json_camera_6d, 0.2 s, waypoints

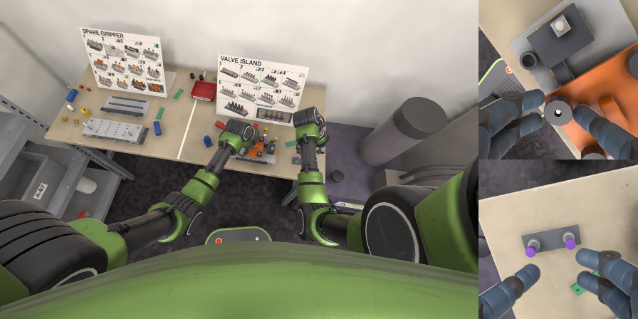R 300 -34 923, 0 39 92, -96 -26 11, 32, tips 0 -25 145, 12 24 147, -12 24 147. L 31 -40 967, -8 46 88, 75 -56 36, 26, tips 0 22 145, 12 -20 147, -12 -21 146. Base. Head -4 67. Camera 965, 0 -39 -92
{"right": {"position": [0.300, -0.034, 0.923], "rotation": [-0.277, 0.884, -0.378, -0.961, -0.256, 0.106], "gripper": 0.032, "thumb": [0.000, -0.025, 0.145], "index": [0.012, 0.024, 0.147], "middle": [-0.012, 0.024, 0.147]}, "left": {"position": [0.031, -0.040, 0.967], "rotation": [-0.662, -0.687, 0.301, 0.746, -0.560, 0.361], "gripper": 0.026, "thumb": [0.000, 0.022, 0.145], "index": [0.012, -0.020, 0.147], "middle": [-0.012, -0.021, 0.146]}, "base": [0.000, 0.000, 0.000], "head": [-0.072, 1.164]}

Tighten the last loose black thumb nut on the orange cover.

{"right": {"position": [0.300, -0.034, 0.923], "rotation": [-0.277, 0.884, -0.378, -0.961, -0.256, 0.106], "gripper": 0.032, "thumb": [0.000, -0.025, 0.145], "index": [0.012, 0.024, 0.147], "middle": [-0.012, 0.024, 0.147]}, "left": {"position": [0.033, -0.040, 0.967], "rotation": [-0.657, -0.693, 0.297, 0.750, -0.561, 0.350], "gripper": 0.018, "thumb": [0.000, 0.019, 0.145], "index": [0.012, -0.015, 0.147], "middle": [-0.012, -0.018, 0.146]}, "base": [0.000, 0.000, 0.000], "head": [-0.072, 1.164]}
